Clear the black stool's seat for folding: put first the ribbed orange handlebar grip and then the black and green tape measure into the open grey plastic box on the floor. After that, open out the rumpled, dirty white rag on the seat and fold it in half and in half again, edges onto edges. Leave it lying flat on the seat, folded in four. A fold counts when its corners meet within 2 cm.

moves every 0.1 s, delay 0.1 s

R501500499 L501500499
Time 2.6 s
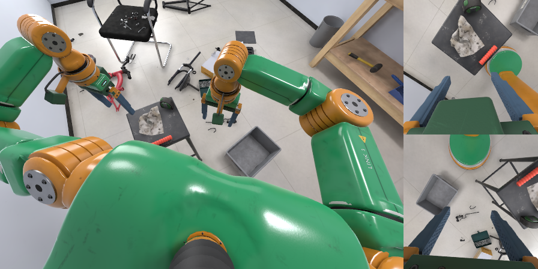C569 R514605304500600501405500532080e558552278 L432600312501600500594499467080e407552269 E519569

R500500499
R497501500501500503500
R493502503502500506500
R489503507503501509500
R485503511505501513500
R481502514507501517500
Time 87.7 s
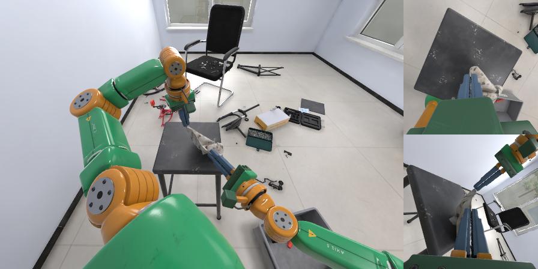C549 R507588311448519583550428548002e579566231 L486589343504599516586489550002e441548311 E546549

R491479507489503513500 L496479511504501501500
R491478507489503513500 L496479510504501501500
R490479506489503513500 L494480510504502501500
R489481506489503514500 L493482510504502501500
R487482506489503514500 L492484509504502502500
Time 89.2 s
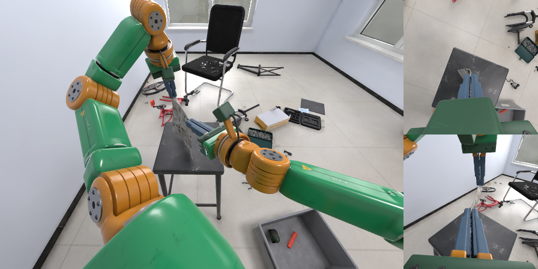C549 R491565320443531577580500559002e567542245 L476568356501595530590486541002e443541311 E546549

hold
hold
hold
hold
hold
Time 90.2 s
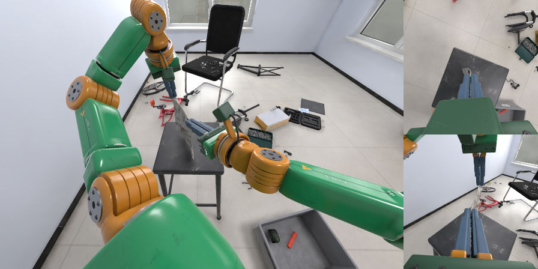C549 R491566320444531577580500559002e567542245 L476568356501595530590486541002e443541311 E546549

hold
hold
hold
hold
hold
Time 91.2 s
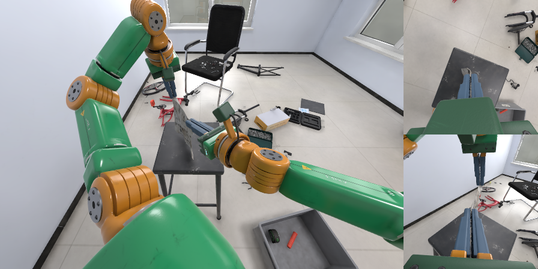C549 R491566320444531577580500559002e567542245 L476568356501595530590486541002e443541311 E546549

hold
hold
hold
hold
hold
R503512500500503500500 L502513500
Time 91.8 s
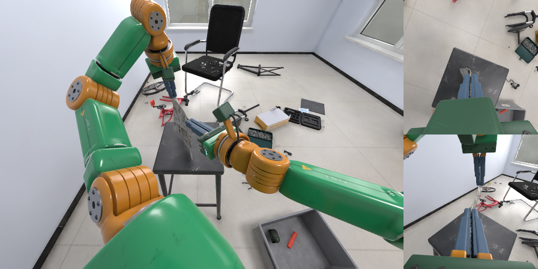C549 R491566320444531577580500559002e567542245 L476568356501595530590486541002e443541311 E546549

R507524502500506500500e500530504 L506526502501500498500
R514530505500507501500 L514530505502500495500
R521530507500508500500 L521529508503500493500
R525529509501509500500 L525528510503501492500
R525528511501508500500 L526527510503501492500
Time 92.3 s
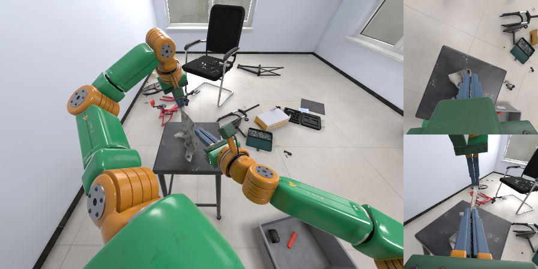C549 R499579323453530583587500550002e569556244 L483582359508594533589479540002e441546310 E546549

R526529511501508500500 L526527511503500492500
R526529510501509501500 L526527511504501492500
R527529510501509501500 L526527511504501491500
R526528510501508500500 L525526511503501491500
R526528510502508500500 L525526511503501491500
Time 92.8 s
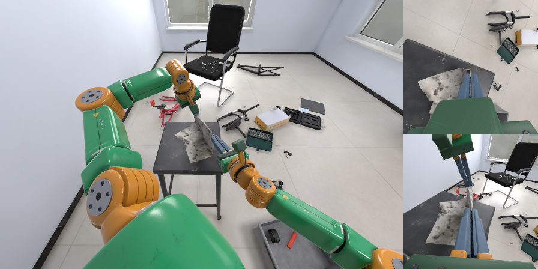C549 R513595330465527590593500536002e569571240 L497597365521591537585465539002e443548312 E546549

R526528510502509500500 L526526511504500492500
R526528510501509500500 L526526511504500492500
R526526509501508500500 L525524510504501492500
R521521507501506500500 L520517508504501493500
R514513505500504500500 L514509506503500494500
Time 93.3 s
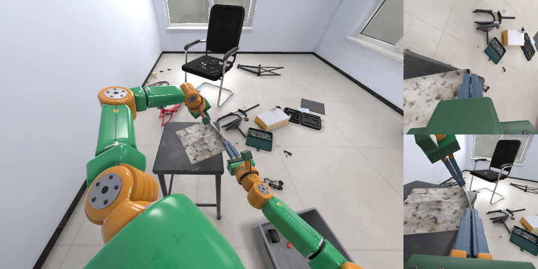C549 R527610336478524595597500522002e564584235 L511612371533585541580451536002e451549316 E546549

R507505502 L508503503502500496500
R503501499500501500500
hold
R500499499
R498497499 L499498498
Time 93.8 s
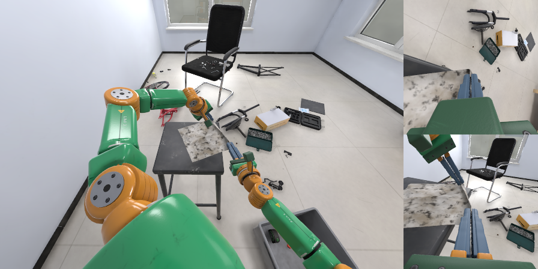C549 R530612337481524595598500520002e562587234 L514613373537582543577447535002e453550317 E546549

R490490496500499500500 L491491495500500501500
R482483492499498500500 L482483491499500502500
R479479490499496500500 L479478489498500502500
R480478491498494500500 L480477490498500501500
R480478491498493500500 L480479490498501501500
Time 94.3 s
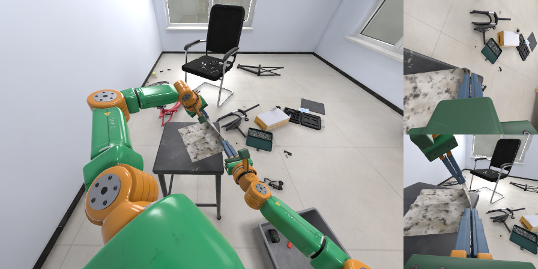C549 R523605334477526594597500524002e565582236 L507606370536584542578449536002e446550314 E546549

R478480490498492499500 L479480489498501500500
R477486490500491496500 L477486488498501498500
R476491489502490493500 L476493487498502496500
R475498489504490490500 L476499487499502495500
R476504489506489489500 L477504488499502494500e482517479
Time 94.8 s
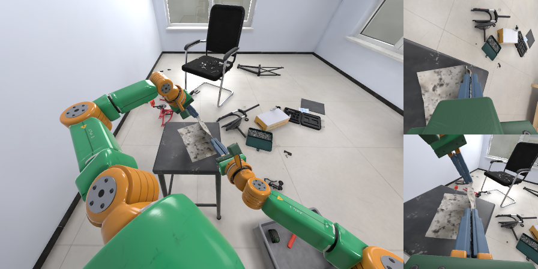C549 R510598329465529589592492539002e568573240 L495598364540583539577447534002e435553306 E546549

R477509489507489488500 L478510488500502493500
R479514490507489489500 L479515489500502492500
R483516491506490490500 L482517491500501492500
R486517493506491490500 L486517493501501493500
R489517494506492491500 L489518493501502494500
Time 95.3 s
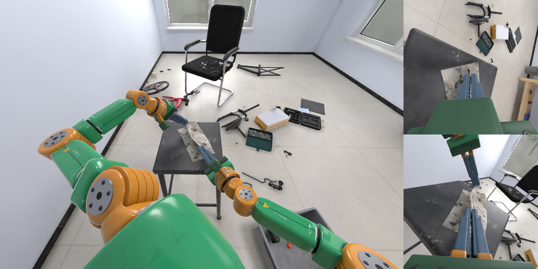C549 R499604325454527585579468553002e565576241 L484605360553576538569435532002e427562293 E546549

R492516495506493492500 L491517494501502494500
R494514496506494492500 L494515496500501495500
R496511497506495493500 L496513497500501496500e501511494
R498506498 L497507498
R499502499501499499500
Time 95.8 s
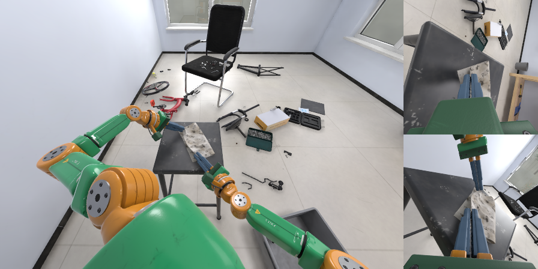C549 R495612323448524582567452556002e561583239 L480613358562569537563428529002e425568288 E546549

R500500499
hold
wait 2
R500499499500500500510 L501499498500500500508
R500498500500500500518 L501498498500500500516
R499498500 L500498498
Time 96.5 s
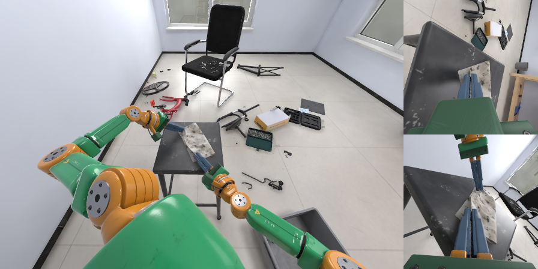C549 R495612323448524582567452556004e561583239 L480613358562570537563428529004e425569287 E546549

R500498500 L499501498
R504497494 L495495496
R508496487 L490490494
R510495484 L492487494501501501500
R512496483500500501500 L495489496501504502500
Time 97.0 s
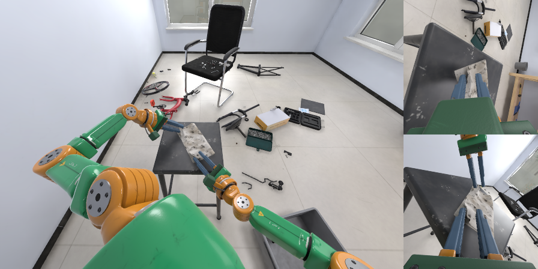C549 R497611321448524582567452557020e564582238 L478610356562570537564428529018e424568285 E546549

R520496480496500506500 L499494499501512506500
R528496477492500511500 L502497500502519510503
R532495477491500513500 L505499501503521512500
R533495476491500514500 L506500501504521513500
R532495476490500514500 L505500501504521513500
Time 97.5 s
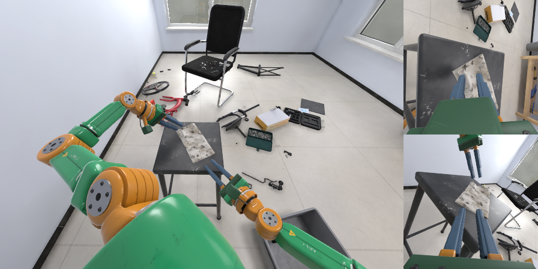C549 R509608310445525580572466560020e576579227 L478607356560577524577437509021e426564293 E546549

R533495476490500514500 L505500502504521512500
R533495476491500514500 L505501503503521512500
R530496477492500513500 L505500503503521513503
R519497486494500509500 L504499503504521513500
R506499495 L504500503504521512500
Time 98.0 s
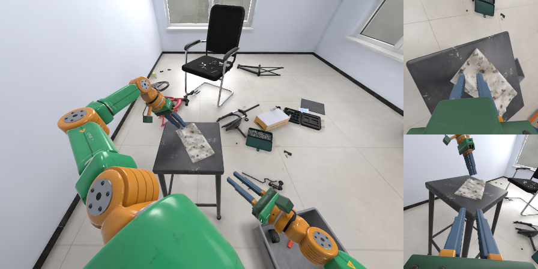C549 R527606297439524576577496563020e585575209 L481608358546588507586457471024e435555305 E546549

L503500504504521512500
L504499504504522513500
L504499504504521512500
L504499504504521512503
L504499504504521512500
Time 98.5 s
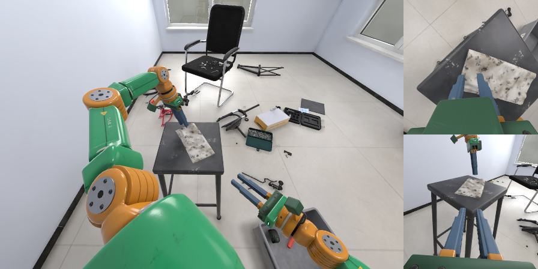C549 R528606296438524575577500564020e585575207 L483608360526597498573479435024e446548314 E546549

L504499505503521513500
L504498505503521513500
L504498505504520511500
L502499503503512506500
L500500500501504502500
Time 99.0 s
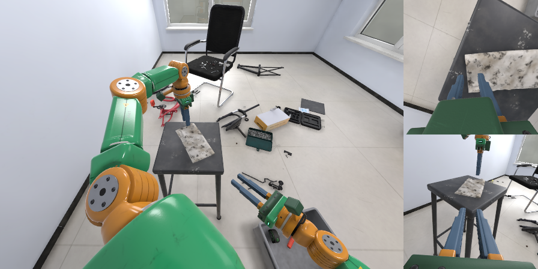C549 R528606296438524575577500564020e585575207 L485608363502600499544498410027e459545318 E546549

hold
L500499499
hold
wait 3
L500499498
hold
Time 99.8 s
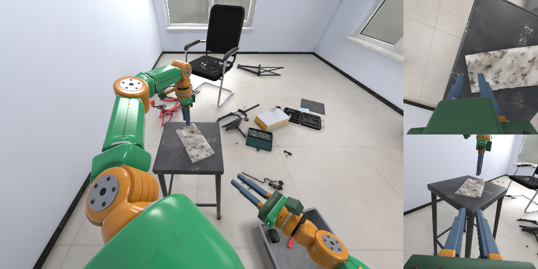C549 R528606296438524575577500564020e585575207 L485608363500600499541499409027e460545319 E546549

L500500498
hold
hold
hold
L498505497499499500500
L497510496498498499500
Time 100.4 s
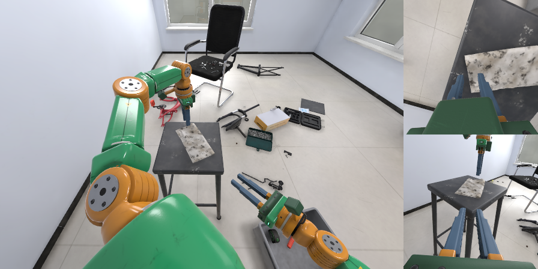C549 R528606296438524575577500564020e585575207 L485608363500600499541499409027e460545319 E546549

L496512496498497499500
L496512497498497499500
L496512497497498498500
L497510496498498498500
L498506497
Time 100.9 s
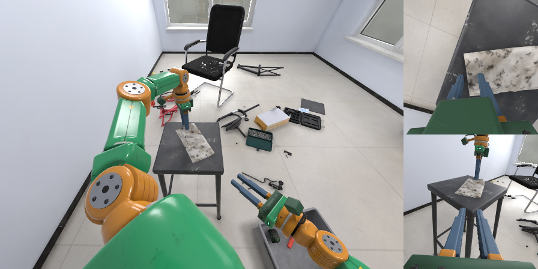C549 R528606296438524575577500564020e585575207 L483615362503600495545494411027e460548319 E546549

hold
hold
hold
L500500499499500500500
L500501499
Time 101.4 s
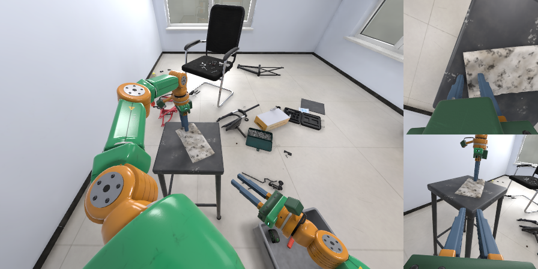C549 R528606296438524575577500564020e585575207 L483616362504600494546493411027e459549319 E546549

hold
L500502498
L500502498500500500495
L501502497
L502502495500500500494
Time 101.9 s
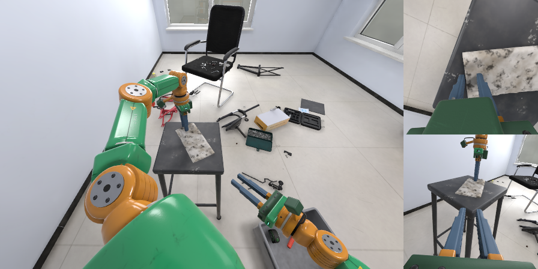C549 R528606297438524575577500564020e585575208 L483617362504600494546493412022e460549319 E546549

L502502494
L502502495499500500493
L501501496
L501502497500500500497
L501502496
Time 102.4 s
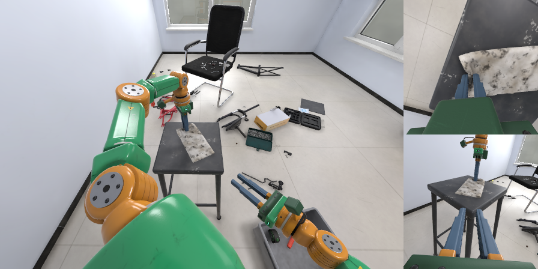C549 R528606297438524575577500564020e585575208 L484616360504600493546492412006e459549319 E546549

L502502495
L501502496
L501502497
L500502497500500500490
hold
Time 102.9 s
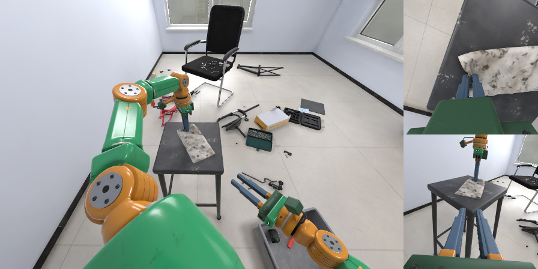C549 R528606297438524575577500564020e585575208 L485616359504600494546493412004e457549319 E546549

hold
hold
L499499499505500504500
L500495499510501506500
L503486494508501504500
R500499498 L506477488504500501500
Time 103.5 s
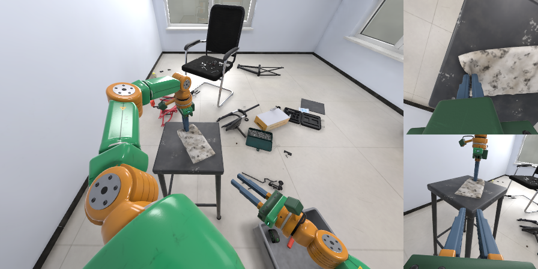C549 R528606296438524575577500564020e585575207 L484616359499600502546502411004e454548317 E546549

L508474485
L509474483500500501500
L510477481500500501500
L511480478501500501500
L512485475502500502500
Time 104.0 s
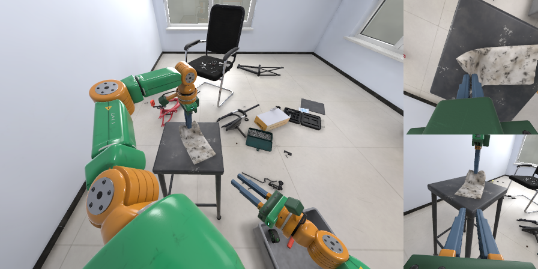C549 R528605296438524575577500564020e585575207 L488603351497600507546508412004e450545315 E546549

L513490473504500502500
L513496473506500503500
L513501474507500504500
L513506474508500505500e513491504
L512511475509500505500
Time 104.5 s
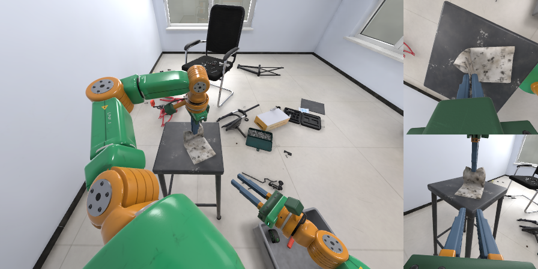C549 R528605296438524575577500564020e585575207 L495599338491598519545521413004e450543315 E546549

L511515477510501506500
L509518480510501506500
L507519483510500506500
L506519486510500506500
L504516490509500505500
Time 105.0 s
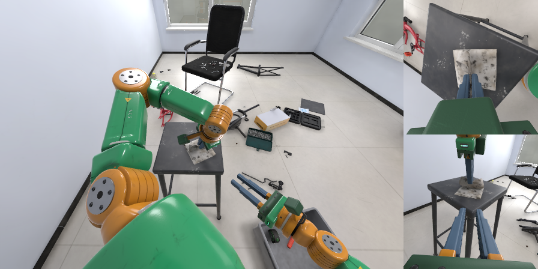C549 R528606296438524575577500564020e585575208 L500607328480590539541544420004e465540319 E546549

L503512493508500504500
L501506496505500502500
L500502498
hold
L500500499
